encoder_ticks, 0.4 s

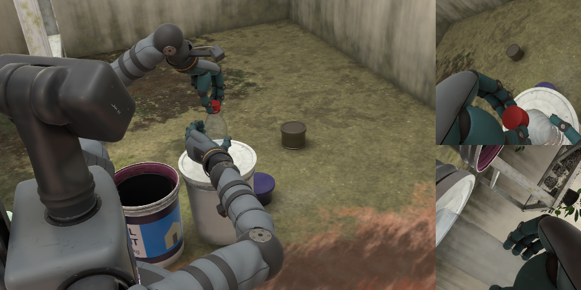R joints 79 -21 -94 67 3 0 -9, 362 400 338, 61 78 -9, -79 62 -1, 50, tips 16 14 124, 21 79 125, 4 79 125, -13 79 122, -28 75 109. L joints -40 96 78 113 73 -109 61, 364 409 426, 0 0 -100, -73 -68 0, 22, tips 23 -29 124, 23 -68 125, 6 -63 123, -10 -43 56, -22 -42 51. Torso joints 5. Camera 132 -583 927, 20 83 -52, 95 -28 -9
2945,1811,974,2816,2077,2048,1942,50,16,14,124,21,79,125,4,79,125,-13,79,122,-28,75,109,1598,3136,2938,3339,2880,809,2739,22,23,-29,124,23,-68,125,6,-63,123,-10,-43,56,-22,-42,51,5

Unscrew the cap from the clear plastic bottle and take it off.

2943,1809,974,2817,2076,2044,1942,35,16,48,116,21,61,122,5,70,124,-12,75,122,-28,75,109,1592,3178,2916,3336,2859,755,2871,5,24,-61,110,21,-48,118,5,-52,119,-10,-43,55,-21,-41,51,5
